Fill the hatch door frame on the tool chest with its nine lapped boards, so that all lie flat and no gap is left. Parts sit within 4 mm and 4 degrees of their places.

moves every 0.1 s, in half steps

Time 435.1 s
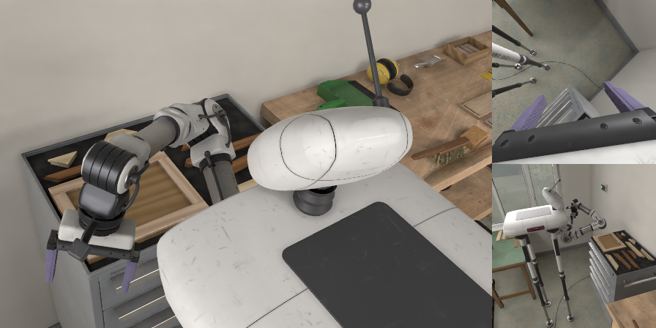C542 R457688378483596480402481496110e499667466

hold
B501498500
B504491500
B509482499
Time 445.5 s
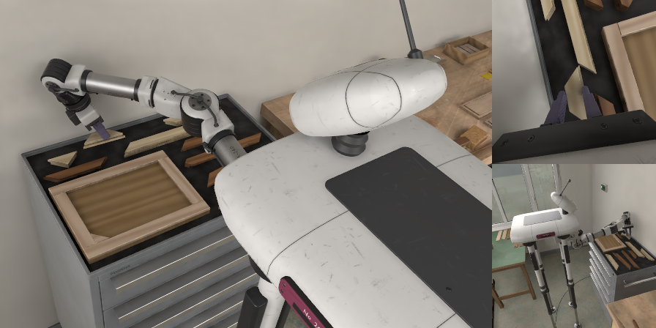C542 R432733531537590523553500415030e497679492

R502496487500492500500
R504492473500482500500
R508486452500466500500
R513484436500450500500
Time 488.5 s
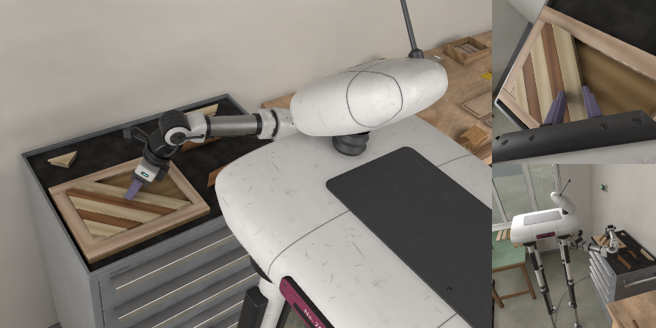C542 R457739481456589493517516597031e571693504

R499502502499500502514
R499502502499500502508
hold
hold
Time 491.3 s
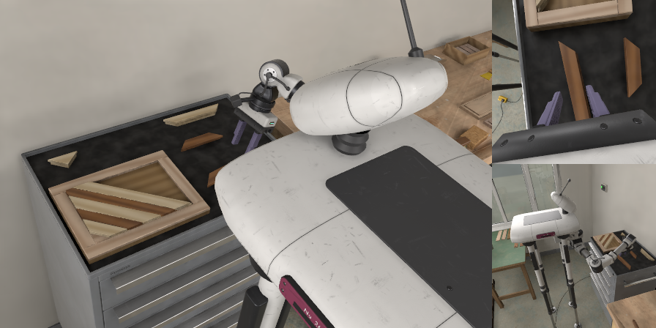C542 R527729522474594478433499575045e609698481

R502502501
hold
R500500500
R500512500
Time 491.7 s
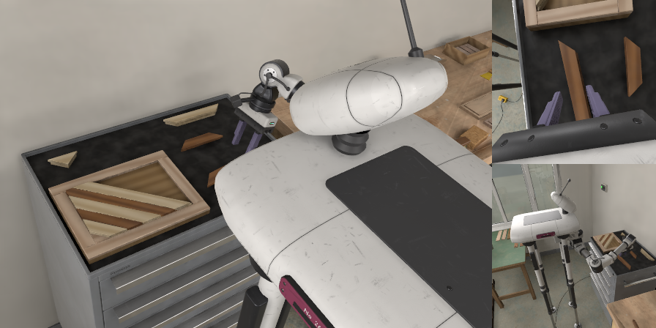C542 R528729522474594478434499575045e609698481

R499532502
R499548502
R499550502
R502544501
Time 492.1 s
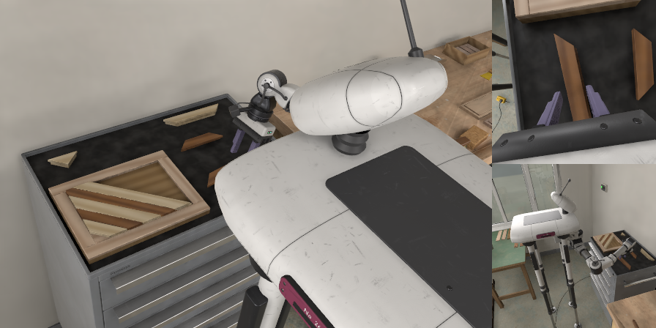C542 R527738523475594478434500575045e610703480

R502536501
R500526500
R500518500
R500510500
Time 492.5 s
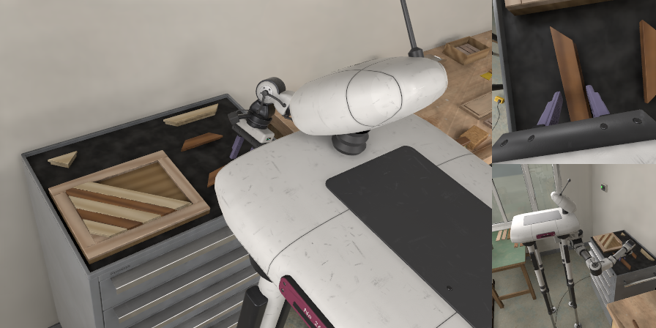C542 R528743523475594478434499575045e610706480

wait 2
R500500500500500500460
R500502500500500500460
R500502500500500500460
hold
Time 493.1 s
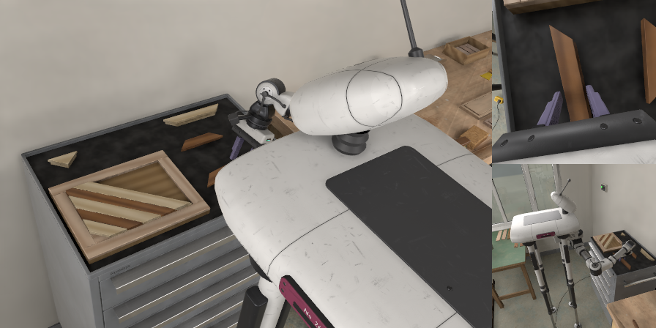C542 R528744523475594478434499575045e610706480

hold
hold
hold
R500500500500500500465
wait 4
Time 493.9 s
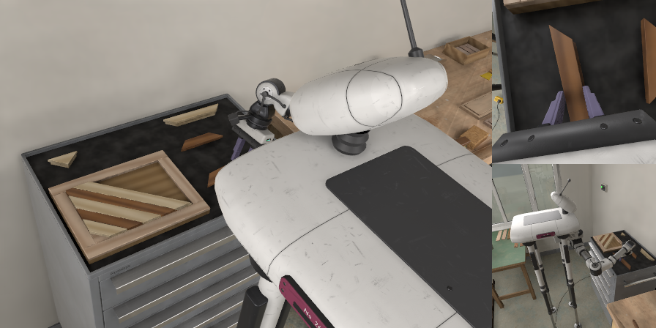C542 R528744523475594478434499575034e610706480

R500486500
R500470500
R500452500
R500446500
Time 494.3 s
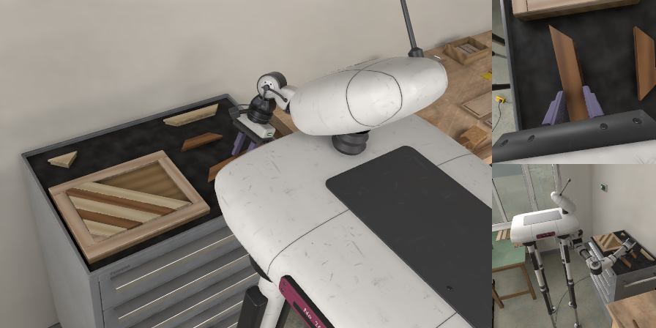C542 R528737523475594478434499575034e610703480

R500462500
R500484500
R500498500
hold
hold
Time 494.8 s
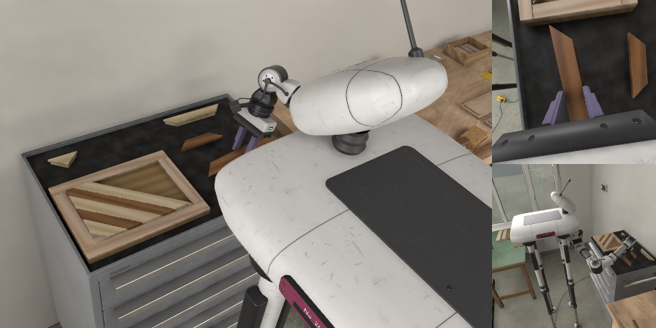C542 R527734523474594478434499575034e610701481

R487496494500504500500
R474492485498508499500
R452486472497516498500
R433482463495522497500
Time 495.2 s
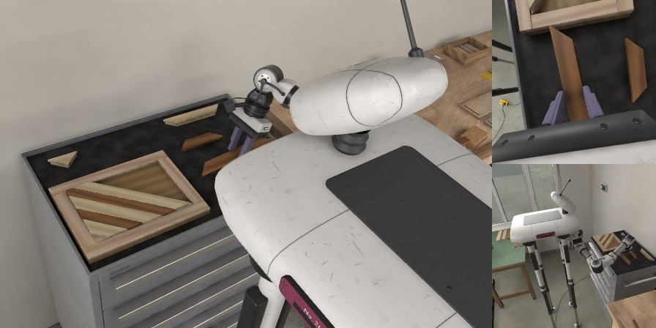C542 R524733521474594478436500577034e608699482

R415480454493532495500
R404482449493540495500
R399484445491546496500
R399488445489548498500
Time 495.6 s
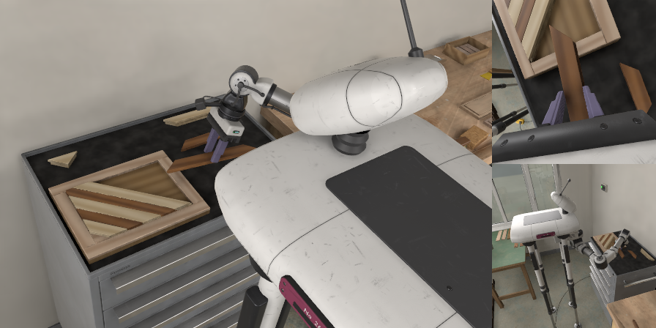C542 R504729510472594481461507592034e601694489

R399492445488550499500
R401496446488550499500
R399500445487548501500
R401504446487546501500
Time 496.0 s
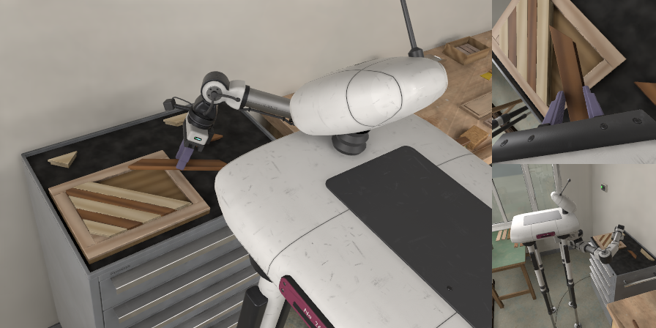C542 R484728499467593484494515599034e590687495

R407512448490538500500
R417516455494530501500
R436520463496520502500
R455522474498512503500
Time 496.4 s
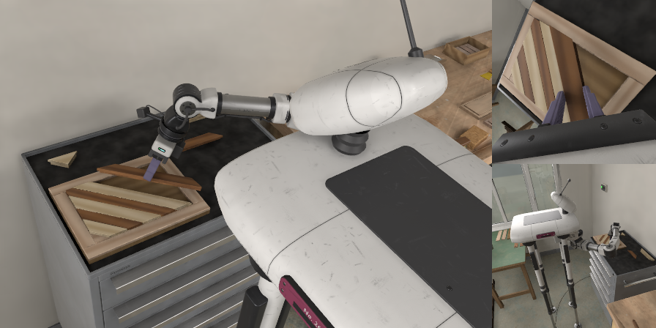C542 R467731490464592486515520597034e577683501

R476514489499504502500
R492506497
hold
hold
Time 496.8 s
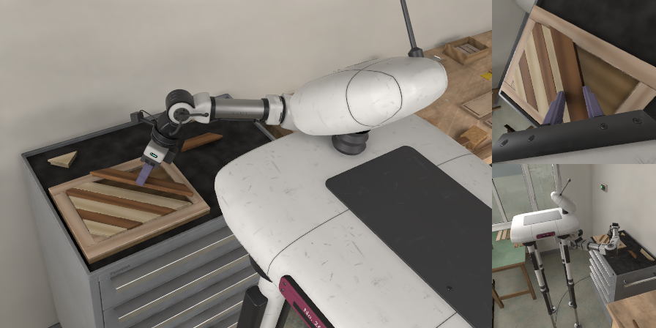C542 R464733489463592487517521596034e575684502

R500512500
R499524502
R497526501
R498520499
